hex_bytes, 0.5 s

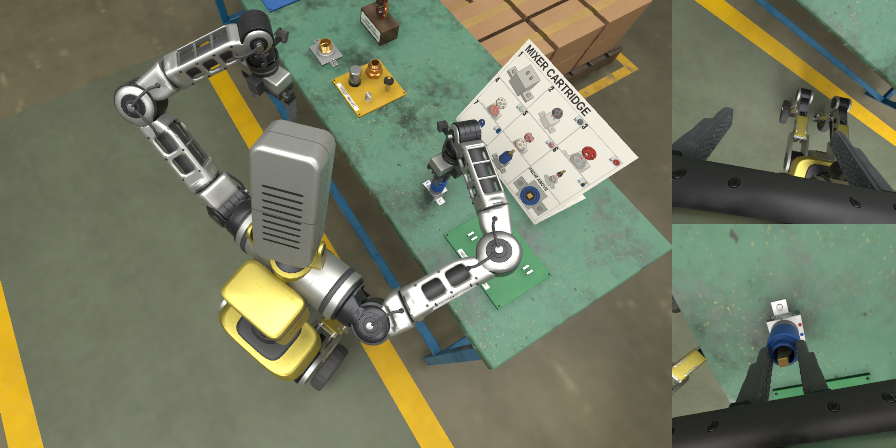R 292 961 517, -1 100 -1, 87 2 50, 28. L -157 760 615, 0 100 0, 78 0 -62, 110. Base. Camera 1048, 0 93 37, 100 1 0

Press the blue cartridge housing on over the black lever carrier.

804802825800800800FD8800800800800800800000800800800
